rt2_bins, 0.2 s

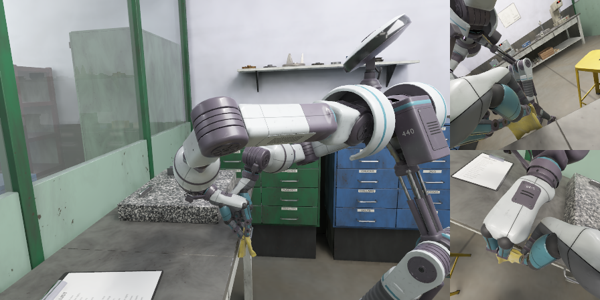R 332 419 906, -38 -7 -92, 68 66 -33, 0, tips 22 48 153, 26 69 155, 9 56 78. L 284 467 906, -26 -18 -95, 68 66 -31, 0, tips 22 -47 152, 25 -67 154, 9 -56 79. Camera -533 1104 1401, 80 -56 -19, -58 -81 -4

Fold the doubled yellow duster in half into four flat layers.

0 131 131 126 128 128 128 254 128 128 128 128 128 128 128 128 128 131 131 126 128 128 128 254 128 127 128 128 128 128 128 128 128
